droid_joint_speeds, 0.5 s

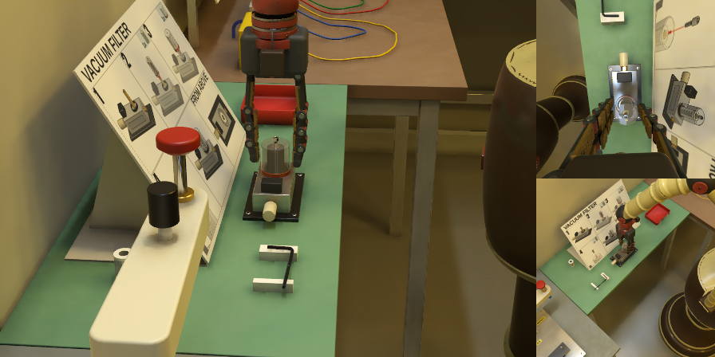R joints -36 20 28 96 0 36 -68, 473 324 74, 0 0 -100, 97 24 0, 50. Torso joints 255. Camera 76 1458 616, 31 -84 -44, -94 -33 -1

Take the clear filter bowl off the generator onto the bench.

[0.00, 0.00, 0.00, 0.00, 0.00, 0.00, 0.00, 0.72, 0.000]
